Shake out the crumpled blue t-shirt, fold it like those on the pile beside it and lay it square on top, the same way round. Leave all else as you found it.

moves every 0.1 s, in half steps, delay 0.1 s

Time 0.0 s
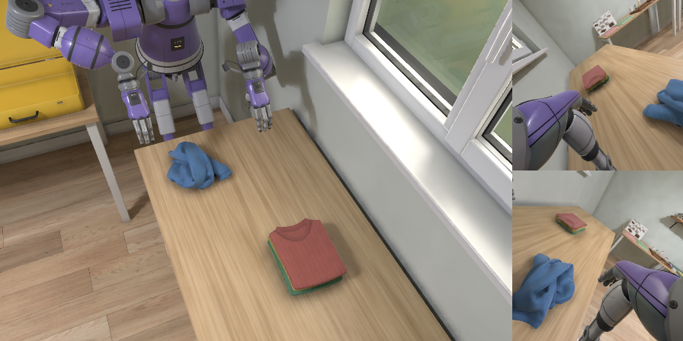C551 R416754504500600500539500408096t515488623i521606624m504606625r487607622e339672532 L508756521500600500461500592096t515512623i521394624m504394625r487393622e516760595

hold
R498500498
R493498495498502502500
R482496488497502505500
R471494480495504507500
R460494473495504509500
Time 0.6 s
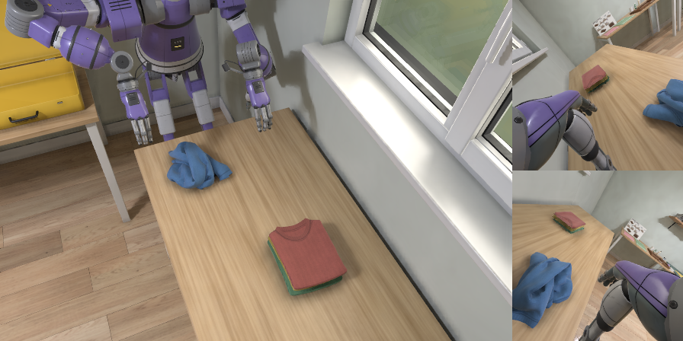C551 R414754503498600499538499408096t515488623i521606624m504606625r487607622e338672533 L508756521500600500461500592096t515512623i521394624m504394625r487393622e516760595

R450492471496506513500e469518524
R439492470496506515500
R433496471496506517500
R430498473498506518500e464534531
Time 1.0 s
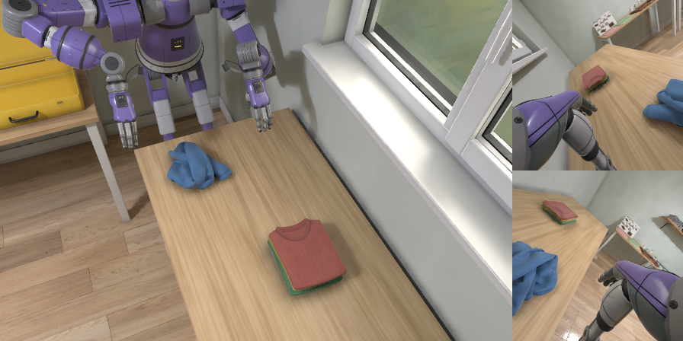C551 R403752496490599496535499406096t515488623i521606624m504606625r487607622e331676539 L508756521500600500461500592096t515512623i521394624m504394625r487393622e516760595

R428504478502504518500e462550533
R434512487508500517500e468556531
R441518496512494516500e476562528
R452526503518488516500e480572519
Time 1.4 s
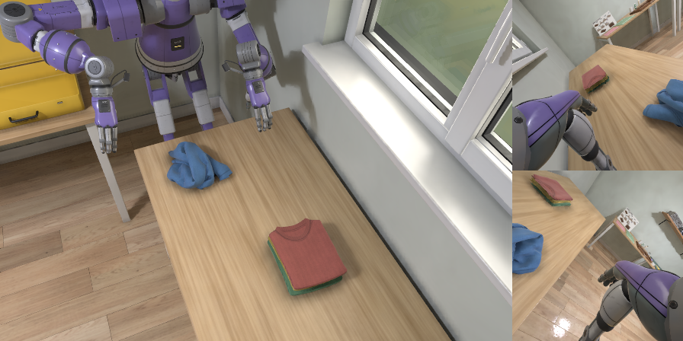C551 R388753492477597498532506405096t515488623i521606624m504606625r487607622e323686546 L508756521500600500461500592096t515512623i521394624m504394625r487393622e516760595

R469532508522482513500e492578513
R488540514524474511500e503588504
R512538514525462509500e511588492
R534532513525452505500e529586478
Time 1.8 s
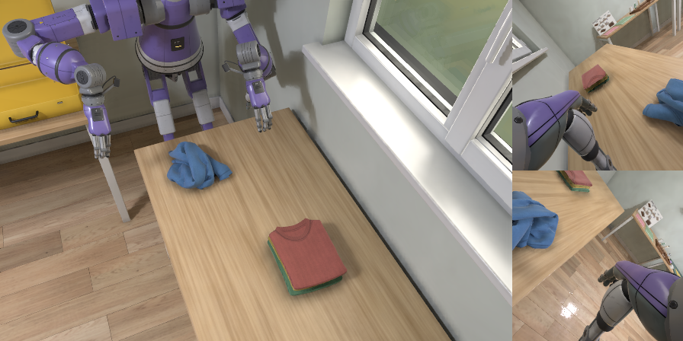C551 R380760494468594510543524413096t515488623i521606624m504606625r487607622e321704549 L508756521500600500461500592096t515512623i521394624m504394625r487393622e516760595

R553532515525446503500e540584468
R569522515522436501500e553576458
R581512513518428502500e564564451
R592502512516422500500e575552443
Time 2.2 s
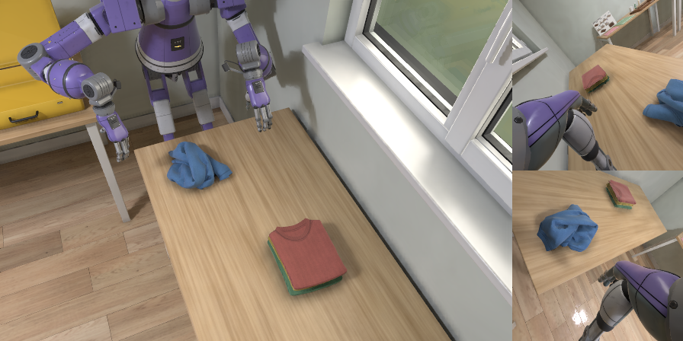C551 R391766497461591512573539444096t515488623i521606624m504606625r487607622e329722543 L508756521500600500461500592096t515512623i521394624m504394625r487393622e516760595

R605494512514420496500e584538438
R613492511511426492500e590526437
R627488515511430490500e600514436
R632484520511436488500e605502441
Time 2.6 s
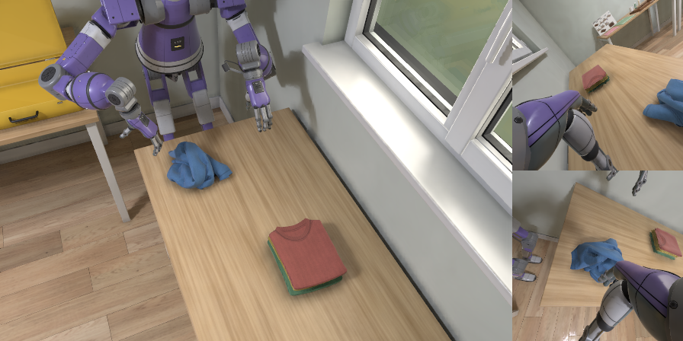C551 R414766499460592498592540498096t515488623i521606624m504606625r487607622e348731529 L508756521500600500461500592096t515512623i521394624m504394625r487393622e516760595

R631480524507440489500e606490447
R621478528505446491500e601480454
R605476528503452494500e592472463
R593474528499456496500e585468470
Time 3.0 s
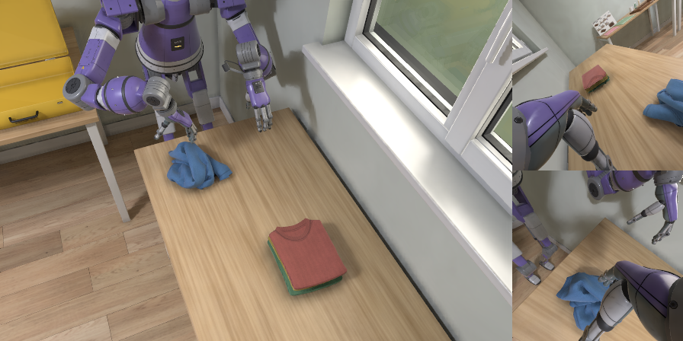C551 R442762504470594487584533542096t515488623i521606624m504606625r487607622e371729517 L508756521500600500461500592096t515512623i521394624m504394625r487393622e516760595

R576476526498462498500e574468478
R562480524498468500500e560468484
R549482520498472500500e551470489
R534488513498480500500e538478495
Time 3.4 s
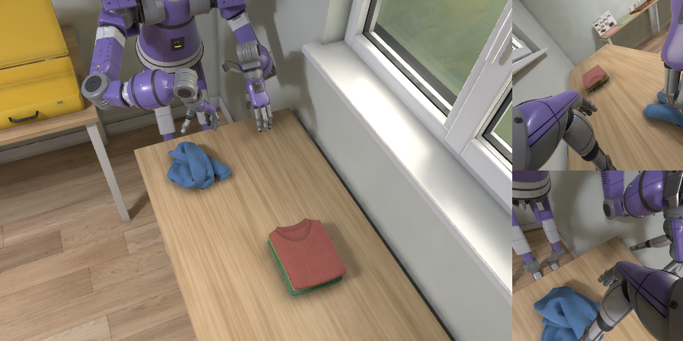C551 R460757509476594478568533565096t515488623i521606624m504606625r487607622e388722512 L508756521500600500461500592096t515512623i521394624m504394625r487393622e516760595

R524492511498486500500e526484496
R513494506498492500500
hold
hold
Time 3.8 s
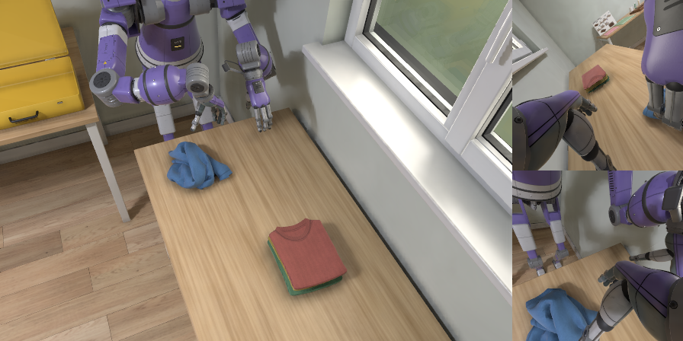C551 R466755511478594474560534572096t515488623i521606624m504606625r487607622e394718511 L508756521500600500461500592096t515512623i521394624m504394625r487393622e516760595

hold
R502514500t500502501i500498501m500497500r500497500
R502528502t500508501i500492501m500492500r500492500
R503538504t500511501i500489501m500488500r500488500
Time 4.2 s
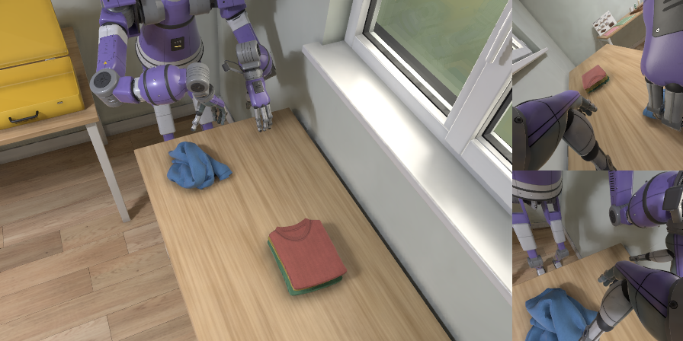C551 R466756511478594474560534572096t515488623i521605624m504606625r487606622e394718511 L508756521500600500461500592096t515512623i521394624m504394625r487393622e516760595

R505548503t500512500i500487500m500488500r500488500
R505554503t500512500i500489500m500488500r500488500
R505558503t500513500i500489500m500488500r500488500
R505560503t500514500i500488500m500488500r500488500
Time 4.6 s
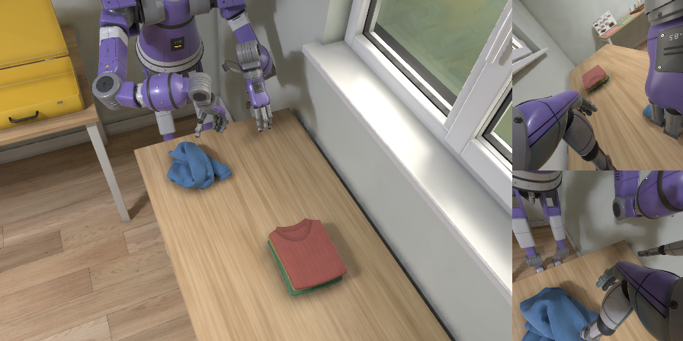C551 R467766512478594474560534572072t515503624i521589625m504591625r488591622e394723512 L508756521500600500461500592096t515512623i521394624m504394625r487393622e516760595

R505562505t500512500i500489500m500488500r500488500
R505556503500500498500t500504500i500498500m500499500r500495500
R504550501t501516498i500492499m500496499r500496500
R505540503t500501500i500497500m500497500
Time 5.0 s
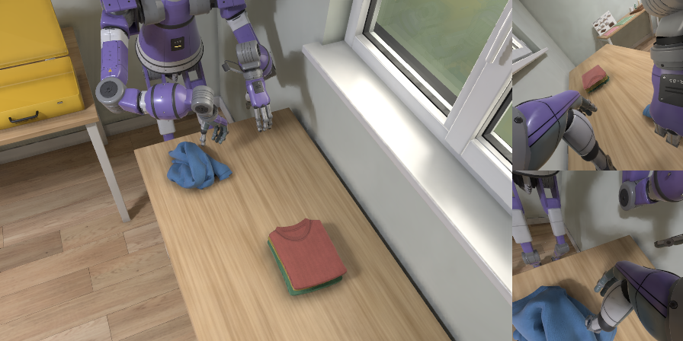C551 R468778513478594474560534572045t515517624i521577626m504577625r488577622e394729515 L508756521500600500461500592096t515512623i521394624m504394625r487393622e516760595

R505530503t500506499i500494499
R502518502t499495500i500501500
Rt500497500
Rt500496501
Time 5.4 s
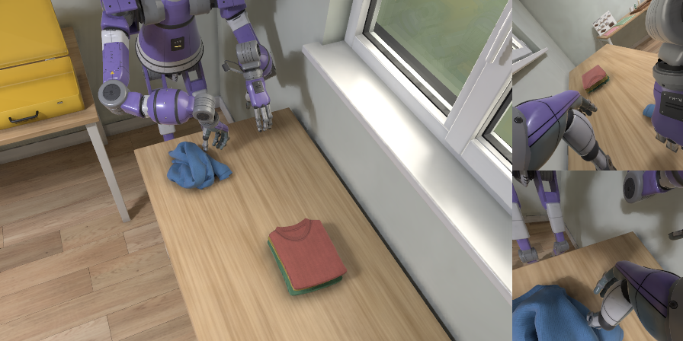C551 R469785513478594474560534572035t515523624i521572625m504575625r488575622e395733516 L508756521500600500461500592096t515512623i521394624m504394625r487393622e516760595

hold
R500502500
R500508502
R502514502
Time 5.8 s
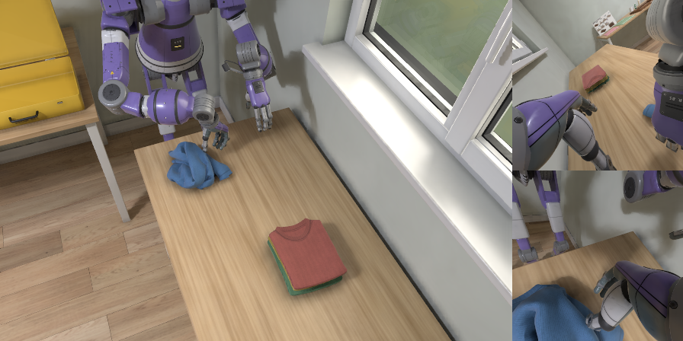C551 R469786513479594474560534572040t515519624i521574625m504575625r488575622e395733516 L508756521500600500461500592096t515512623i521394624m504394625r487393622e516760595

R502520502
R500526502
R498528500e500504502
R498526498
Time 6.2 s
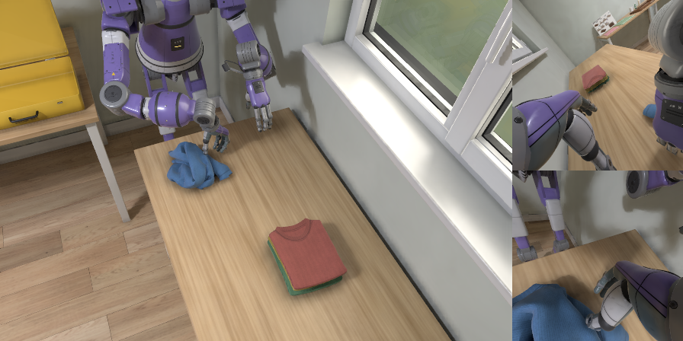C551 R469791514478594474560534572040t515519625i521574625m504575625r488575622e395735517 L508756521500600500461500592096t515512623i521394624m504394625r487393622e516760595

R497522494
R495518495
R495510495
hold
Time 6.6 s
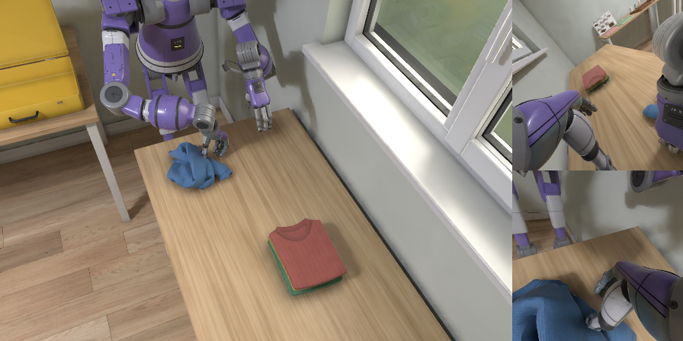C551 R468795512478594474560534572040t515519625i521574625m504575625r488575622e395735518 L508756521500600500461500592096t515512623i521394624m504394625r487393622e516760595

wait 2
R500500498t500506500i500496500m500495500r500495500
R497500496
R495498495t500505500i500496500m500495500r500495500
R495498495t500505500i500496500m500495500r500495500
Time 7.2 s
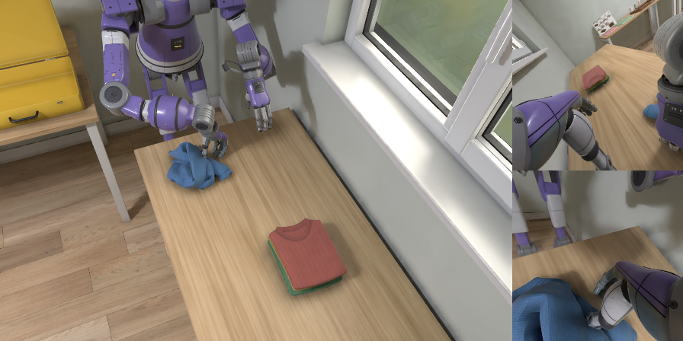C551 R468795512479594474560534572033t515523625i521571625m504571625r488571622e394736518 L508756521500600500461500592096t515512623i521394624m504394625r487393622e516760595

R495500495t500504500i500496500m500495500r500495500
R495500495t500504500i500496500m500495500r500495500
R493500495t500505500i500496500m500495500r500495500
R493500493i500496500m500495500r500495500
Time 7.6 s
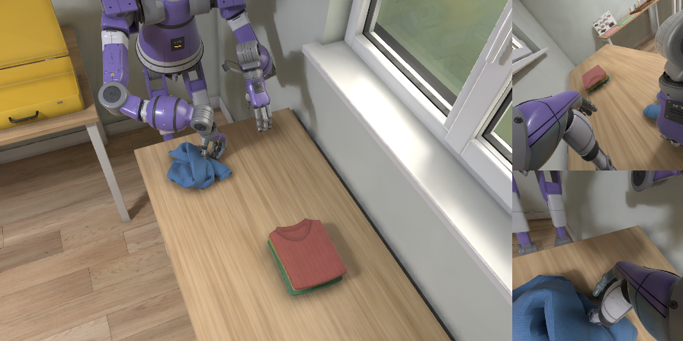C551 R467795511479594474560534572022t515528625i521567625m504565625r488565622e394735518 L508756521500600500461500592096t515512623i521394624m504394625r487393622e516760595

R495500495t500504500i500496500m500495500r500495500
R497500496t500505500i500496500m500495500r500495500
Rt500505500i500496500m500495500r500495500
Rt500505500i500496500m500495500r500494500
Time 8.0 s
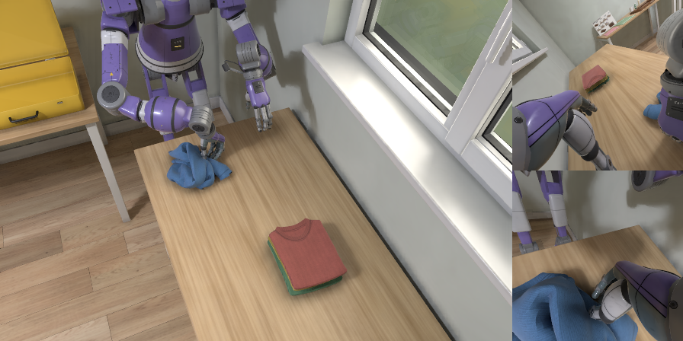C551 R466795510479594474560534572011t515534625i521562625m504559626r488559622e393735518 L508756521500600500461500592096t515512623i521394624m504394625r487393622e516760595

Rt500505500i500496500m500495500r500494500
Rt500505500i500496500m500494500r500494500
Rt500505500i500495500m500494500r500494500
Rt500506499i500495500m500494499r500495500
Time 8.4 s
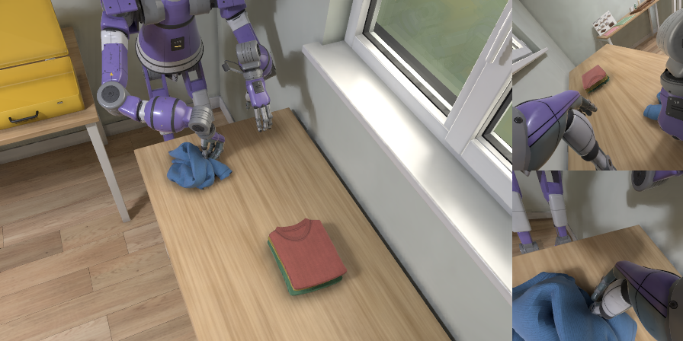C551 R466795510479594474560534572000t515539625i521557625m504552626r488552622e393735518 L508756521500600500461500592096t515512623i521394624m504394625r487393622e516760595

Rt500506499i500495500m500495499
Rt500507499i500495499
Ri500494499
Rt500506498i500497499m501495498
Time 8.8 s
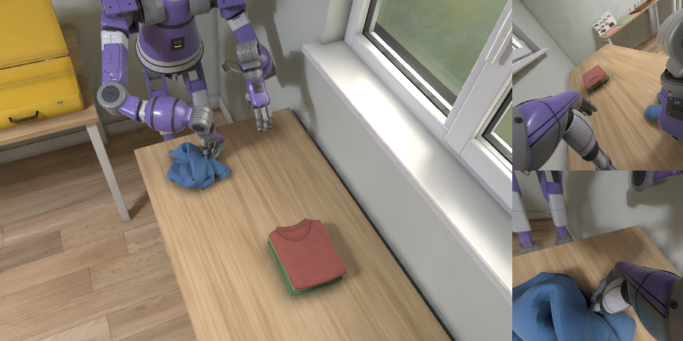C551 R466795510479594474560534572000t515541626i521552626m504550627r487547622e393735518 L508756521500600500461500592096t515512623i521394624m504394625r487393622e516760595

Rt501521491i499489495m501491495
Rt503534483i498481491m501487493
Rt505539478i497478489m501485491
hold
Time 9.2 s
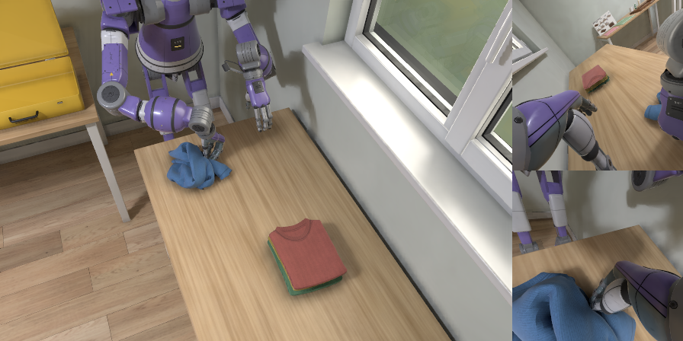C551 R466795510479594474560534572000t516543625i521551625m505550627r488547622e393735518 L508756521500600500461500592096t515512623i521394624m504394625r487393622e516760595

hold
Rm500485491
Rt505533480
hold
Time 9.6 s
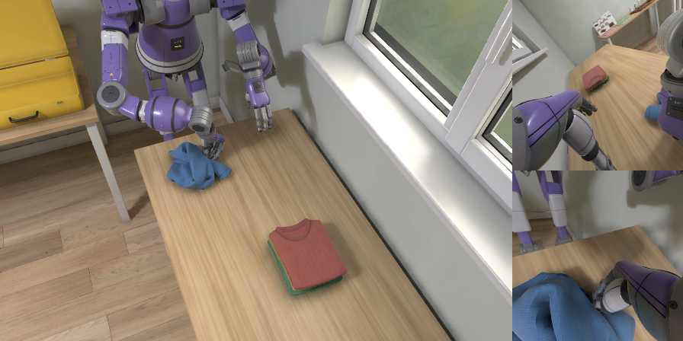C551 R466795510479594474560534572000t515547623i522552626m505545625r488547622e393735518 L508756521500600500461500592096t515512623i521394624m504394625r487393622e516760595

Rm501492495
R500498500t505532481i497478488
R507488505t503518490i498489494m500503499r499509501
R511476509t500487501i500513501m499523503r498524502
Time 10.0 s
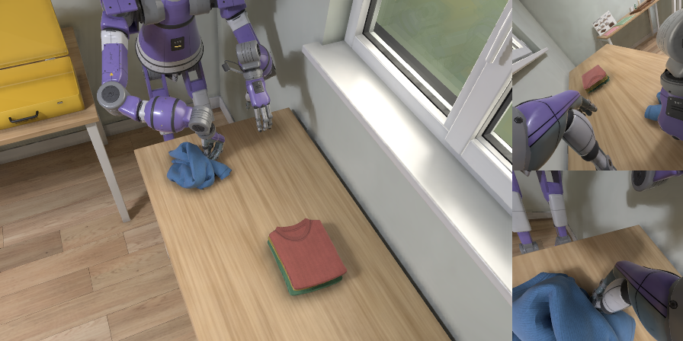C551 R466795510479594474560534572000t515548623i522552626m505544624r488547622e393735518 L508756521500600500461500592096t515512623i521394624m504394625r487393622e516760595

R515468508506500497500t500466502i500525500m499535502r499531500
R519464505509500493500t500468503i500525500m499529503r500521499
R520464499514500488500t500475500i499518499m500514499r502509498
R521466493518500485500t500489499m501507499r501507499
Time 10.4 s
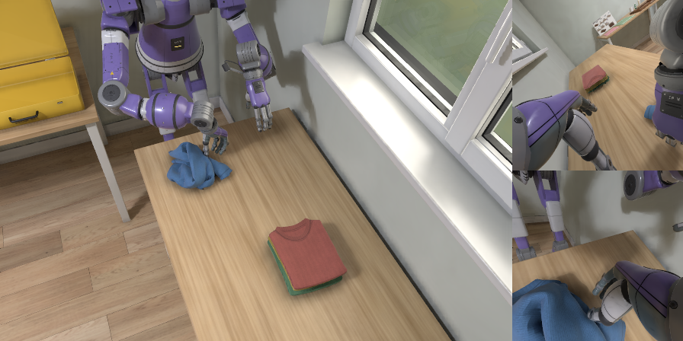C551 R469788511481595477561530573038t515522625i522575626m503576627r486576623e394733517 L508756521500600500461500592096t515512623i521394624m504394625r487393622e516760595

R522470485520500483500
R520474481518500485500
R517482477516502488500
R513490478513500490500
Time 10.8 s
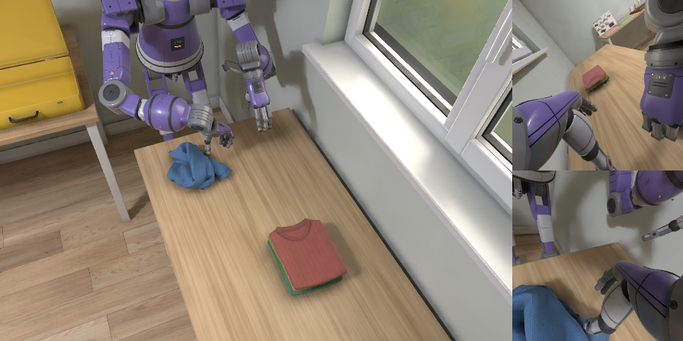C551 R474782509492599491563512576055t515512624i521582626m504582626r487583622e396733517 L508756521500600500461500592096t515512623i521394624m504394625r487393622e516760595

R506496487505500493500
hold
R500500500500500500500
hold
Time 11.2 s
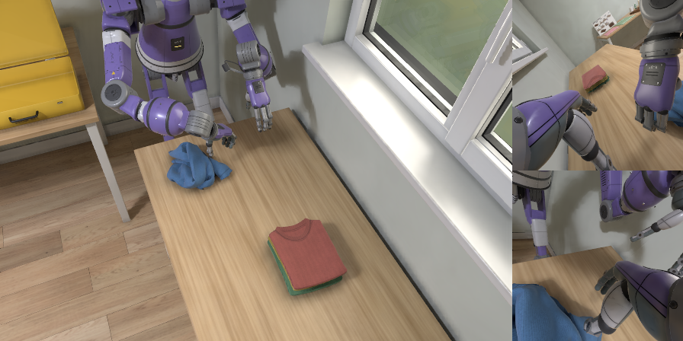C551 R476780506498600496564504577056t515512624i521582626m504583626r487583622e398733517 L508756521500600500461500592096t515512623i521394624m504394625r487393622e516760595

hold
R509506493502494500500t500504500i500498500m500497500r500497500
R516516484504486497500t500506500i500495500m500494500r500495500
R521526479504482497500r500495500
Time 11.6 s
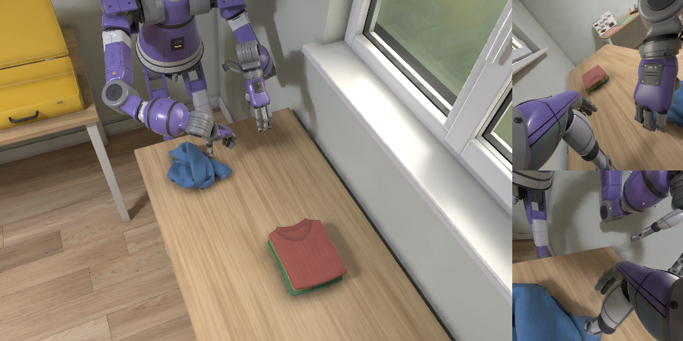C551 R477781506498600497563504578055t515512624i521582626m504582626r487582622e400732517 L508756521500600500461500592096t515512623i521394624m504394625r487393622e516760595

R519532479504480497500t500504500i500498500m500499500
R512540486504486497500t501511499i500494499m500497499r500498500
R507546493t500501500i500498500m500498500
R503546495t500497500m500499500
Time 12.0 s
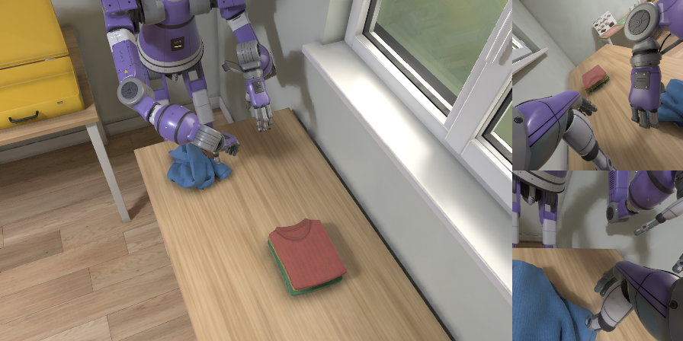C551 R481788502500600501552499585042t515520624i521576625m504577625r487577622e411731519 L508756521500600500461500592096t515512623i521394624m504394625r487393622e516760595

R502540498i500502500
R502522500
R500506500
hold
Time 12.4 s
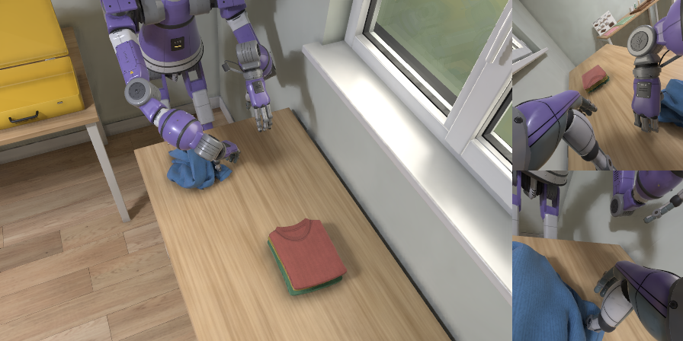C551 R481796501500600501552499585043t515517624i521576625m504576626r487577622e415733521 L508756521500600500461500592096t515512623i521394624m504394625r487393622e516760595

hold
hold
hold
R500502500
R500506500
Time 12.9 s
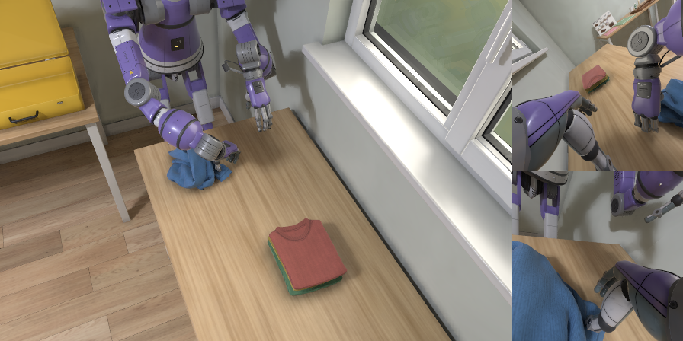C551 R481796501500600500552500585044t515517624i521576625m504576626r487577622e415733521 L508756521500600500461500592096t515512623i521394624m504394625r487393622e516760595

R502510500
R502510500
R500512500
R500512500
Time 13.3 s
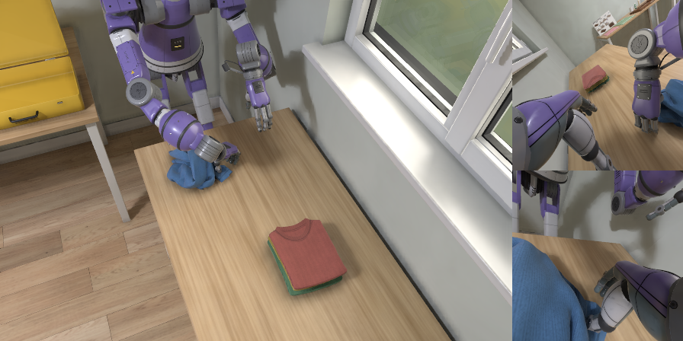C551 R481798501500600500552500585044t515517624i521576625m504576626r487577622e416734522 L508756521500600500461500592096t515512623i521394624m504394625r487393622e516760595

R500500500t499500500
Rt499500501
hold
hold
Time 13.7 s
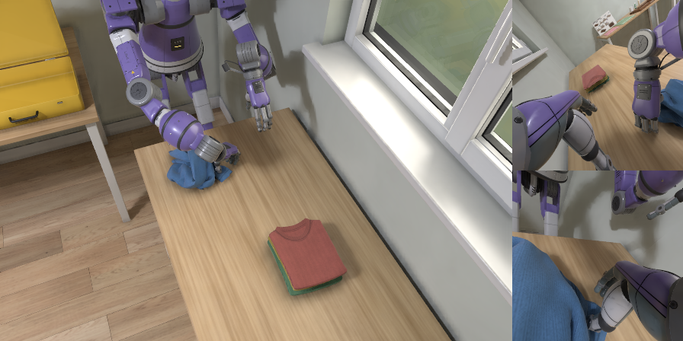C551 R481798501500600500552500585043t515518625i521576625m504576626r487577622e416734522 L508756521500600500461500592096t515512623i521394624m504394625r487393622e516760595

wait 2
Rt500501500m500499500r500499500
R498502500t500506500i500495500m500495500r500495500
R498502498r500495500
R498502498t500506499m500495499r500494500
R500502498t500506499i500496500m500495499r500494500
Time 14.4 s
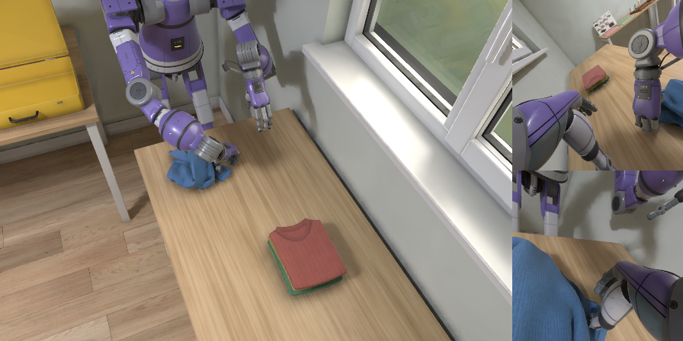C551 R481798501500600500552500585036t515521625i521572625m504572626r487573622e416734522 L508756521500600500461500592096t515512623i521394624m504394625r487393622e516760595

R498502498t500505500i500496500m500495500r500494500
R498502498i500496500r500494500
R497502496t500504500i500496500m500496500r500494500
Rt500505500i500496500m500495500r500494500
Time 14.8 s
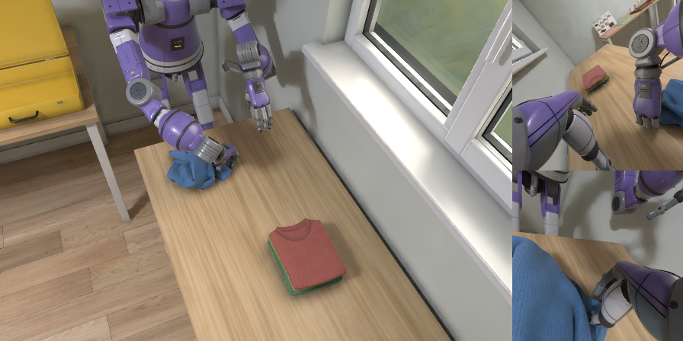C551 R480798500500600500552500585026t515526625i521568625m504567625r487566622e416734522 L508756521500600500461500592096t515512623i521394624m504394625r487393622e516760595

R500502498t500505500i500496500r500494500
R500502498t500505500i500496500m499496500r500494500
R498502498t500506500i500495500m499495500r500494500
Rt500506500i500495500m500495500r500494500
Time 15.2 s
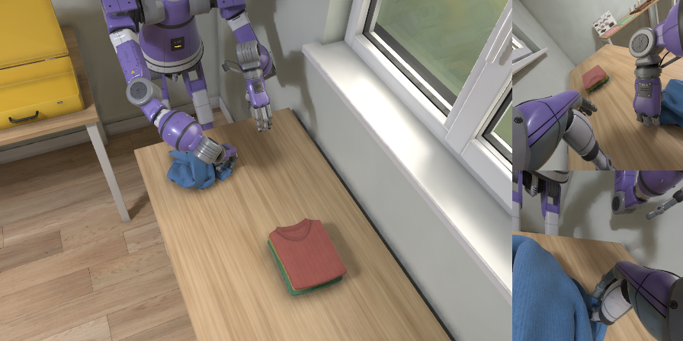C551 R480798500500600500552500585017t515530625i521563625m504562625r487558622e416733522 L508756521500600500461500592096t515512623i521394624m504394625r487393622e516760595

R500504500t500506500i500495500m500495500r500494500
Rt500507499i500495500m500495500r500494500
Rt500507499i500495500m500495500r500495499
Rt500507499i500495500m500495500
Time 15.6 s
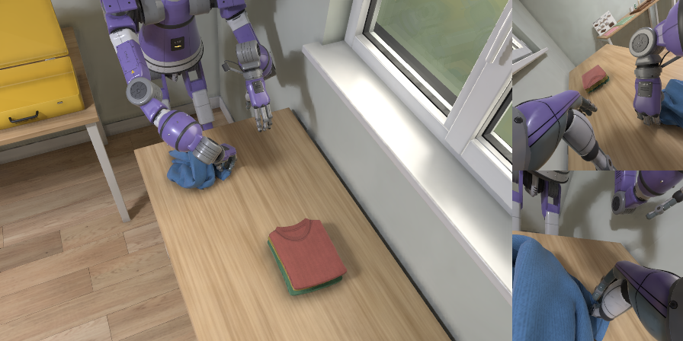C551 R480798499500600500552500585005t515536625i521557626m504555625r487550622e417733522 L508756521500600500461500592096t515512623i521394624m504394625r487393622e516760595

Rt500507500i500494500m500494500
Rt500502499i500493499m500494499
Ri500493498m500494499
R500506500t502516495i499491497m501495497
